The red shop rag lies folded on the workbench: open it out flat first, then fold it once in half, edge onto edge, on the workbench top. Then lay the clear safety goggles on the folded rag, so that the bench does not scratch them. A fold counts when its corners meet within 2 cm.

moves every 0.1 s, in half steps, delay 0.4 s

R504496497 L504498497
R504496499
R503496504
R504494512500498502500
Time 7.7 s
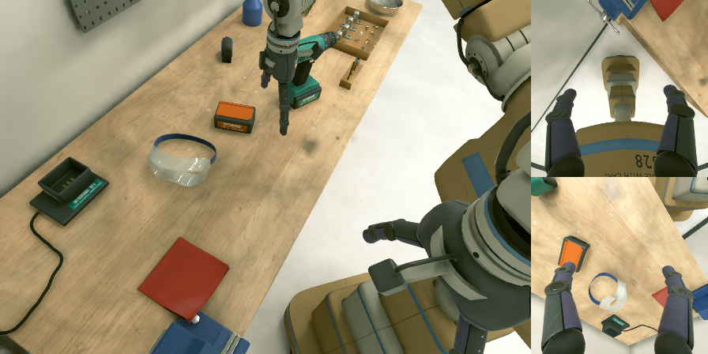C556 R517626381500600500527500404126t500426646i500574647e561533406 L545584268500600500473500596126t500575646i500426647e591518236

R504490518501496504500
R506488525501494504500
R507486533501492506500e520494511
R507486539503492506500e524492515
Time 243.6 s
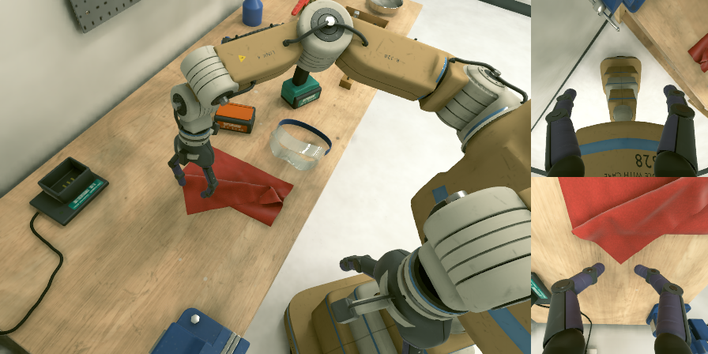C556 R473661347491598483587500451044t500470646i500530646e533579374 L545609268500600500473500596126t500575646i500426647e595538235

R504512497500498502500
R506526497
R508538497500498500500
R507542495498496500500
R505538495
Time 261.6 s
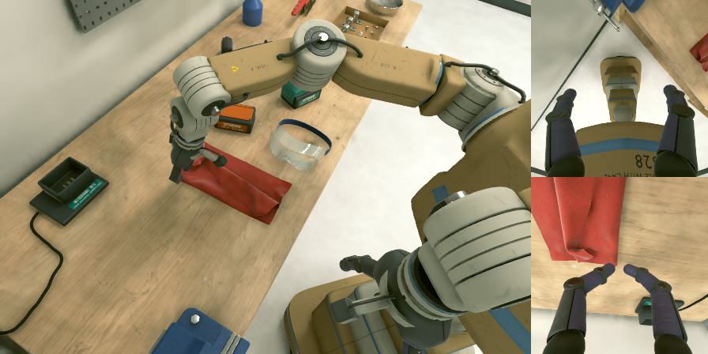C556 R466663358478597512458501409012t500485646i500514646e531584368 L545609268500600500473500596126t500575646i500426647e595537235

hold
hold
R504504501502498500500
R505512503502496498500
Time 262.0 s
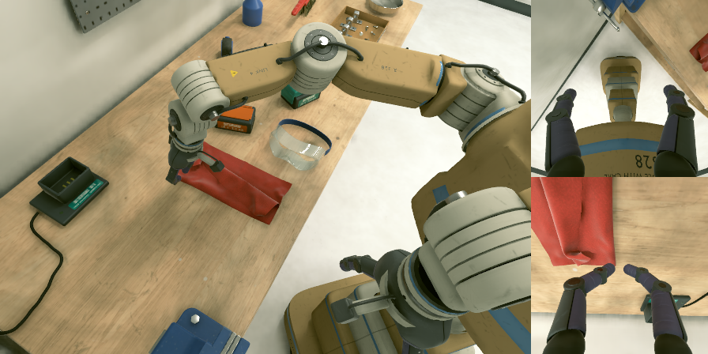C556 R465663358478597512451500413012t500485646i500514646e531584366 L545609268500600500473500596126t500575646i500426647e595537235

R503524510501492494500
R504534514501490492500
R506536515501490492500
R511528519499492494500
R513516522
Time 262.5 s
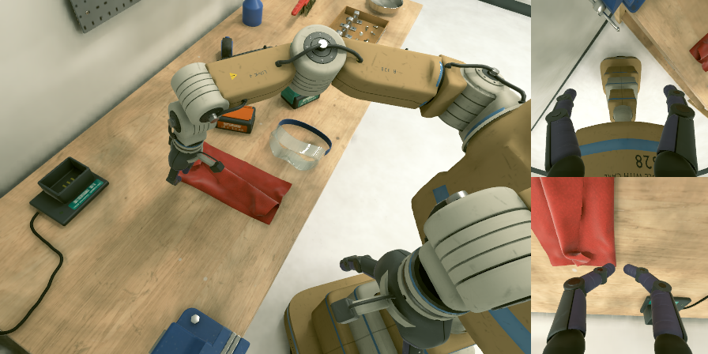C556 R465664358479597513452501412012t500485646i500514646e530585365 L545609268500600500473500596126t500575646i500426647e595537235

R515508524500498500500
R515500518
R514496510
R511496505
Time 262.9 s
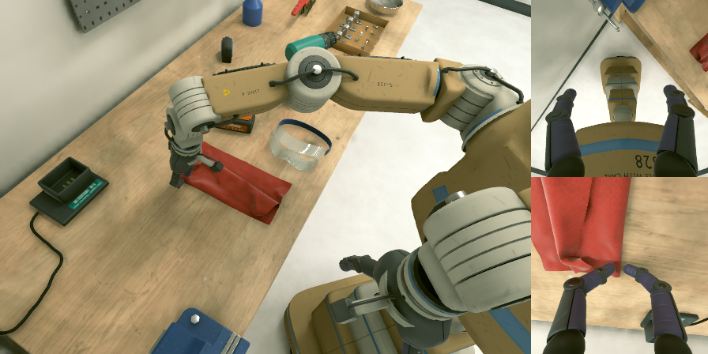C556 R465672362484598511459503409012t500485646i500514646e530591360 L544609268500600500473500596126t500575646i500426647e595537235

hold
hold
hold
hold
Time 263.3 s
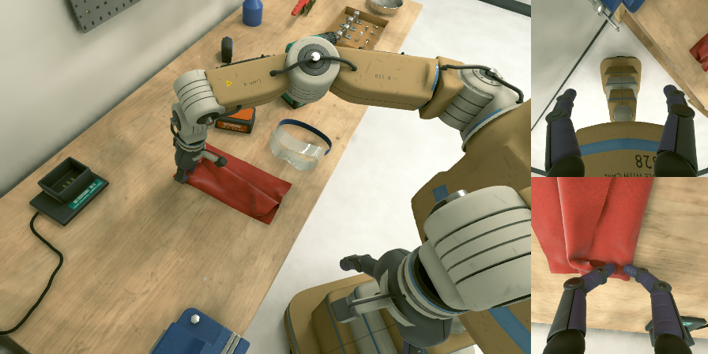C556 R467673366483598511459503409012t500485646i500514646e530591367 L545609268500600500473500596126t500575646i500426647e595537235

hold
R508496501
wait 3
R506498497
hold
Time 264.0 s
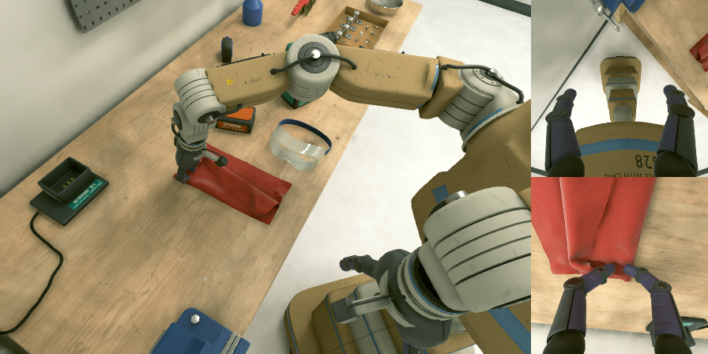C556 R467673366484598511459503409012t500485646i500514646e530590368 L545609268500600500473500596126t500575646i500426647e595537235

R506500497
R506500499
R506500501
R506500501
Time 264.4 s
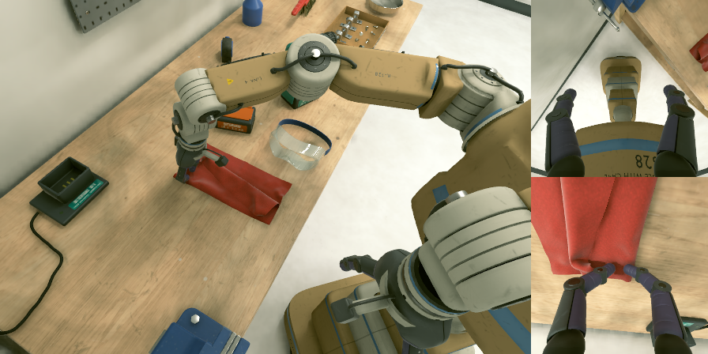C556 R467673366484598511459503409012t500485646i500514646e530590368 L545609268500600500473500596126t500575646i500426647e595537235

R508500503t500497500i500503500
R509500507i500504500
R509500509t500494500i500507501
R509500509t500495500i500507501
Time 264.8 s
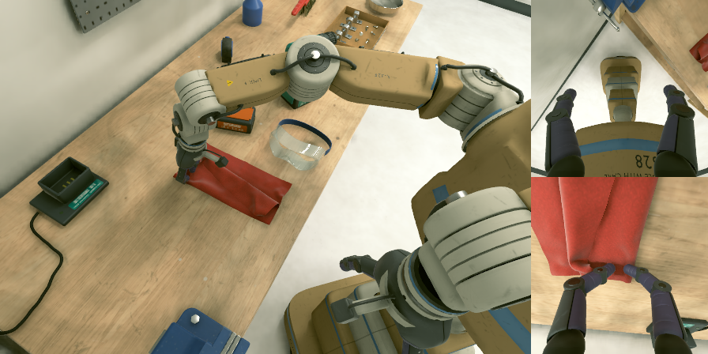C556 R467674366484598511459503409012t500485646i500514646e530591368 L545609268500600500473500596126t500575646i500426647e595537235

R509500507t500492500i500510501
R509500507498500500500t500496500i500509501
R509500505t500496500i500510501
R509500505i500509501
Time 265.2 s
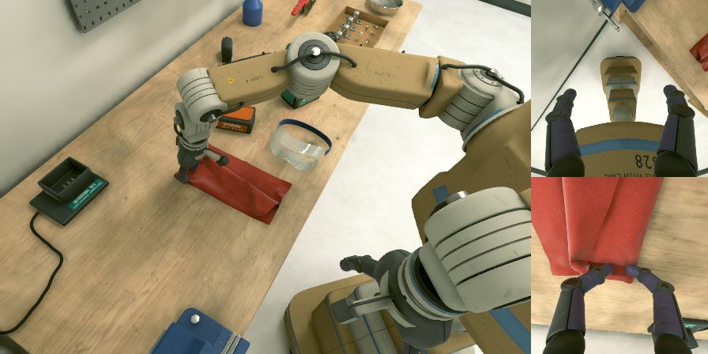C556 R468674367483598511459503409020t500481646i500518646e531591370 L545609268500600500473500596126t500575646i500426647e595537235

R509500505t500496500i500511501
R508498503i500511501
R508498503t500495500i500512501
R507500505i500511501
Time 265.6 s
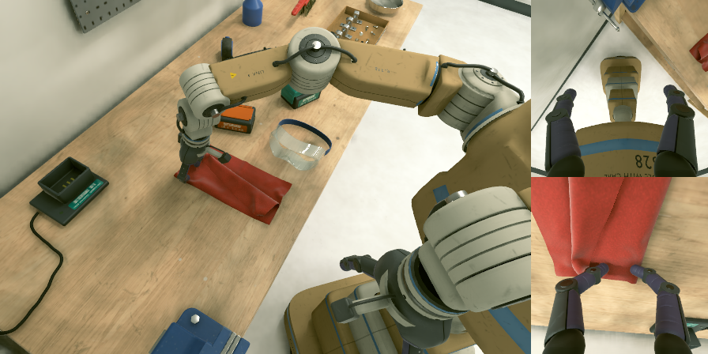C556 R469674369483598510459502409033t500475646i500525646e531590373 L545609268500600500473500596126t500575646i500426647e594537235

R507500505t500495500i500512501
R508500503t500496500
R508500503500500500500t500494500i500511500
R507500505t500496500
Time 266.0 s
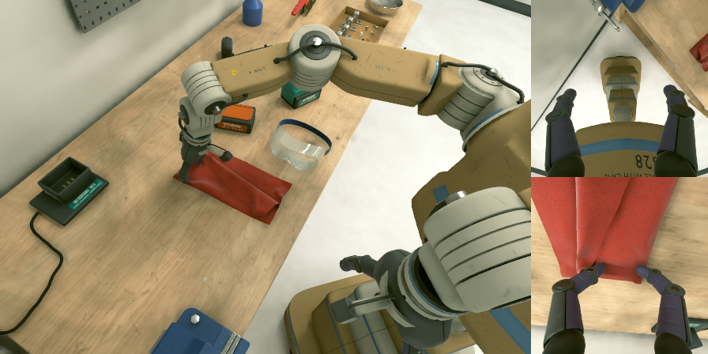C556 R469674370483598510459502409046t500470646i500533646e532590375 L545609268500600500473500596126t500575646i500426647e594537235

R507498505t500495500i500510500
R506498503i500507501
R506498503500500500500t500495500i500508501
R506500503i500505501
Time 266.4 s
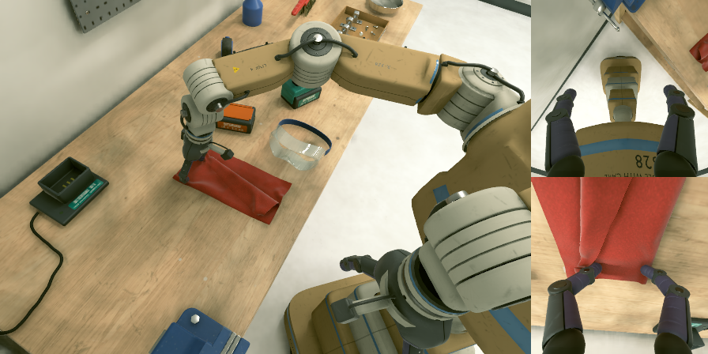C556 R470674371483598509459502409060t500464646i500541646e532590377 L545609268500600500473500596126t500575646i500426647e594537235

R509500505t500495500i500507500
R509498505t500496500i500505500
R506498503t500494500i500506500
R506498503t500496500i500504500
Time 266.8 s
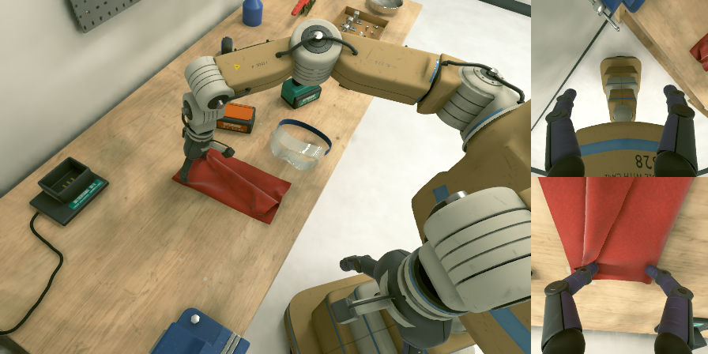C556 R470674373483598509459501409072t500459646i500548646e533590378 L545609268500600500473500596126t500575646i500426647e594537235

R508500503t500495500i500506500
R509500505i500504500
R507498505t500495500i500505500
R507498505t500496500
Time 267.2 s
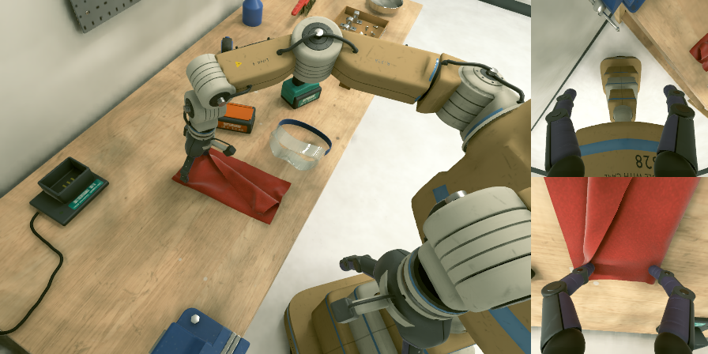C556 R471674374483598509459501409083t500453646i500552646e533590380 L545609268500600500473500596126t500575646i500426647e594537235

R506498503t500495500i500505500
R506500503t500496500i500503500
R509500505t500494500i500505500
R509498505t500494500
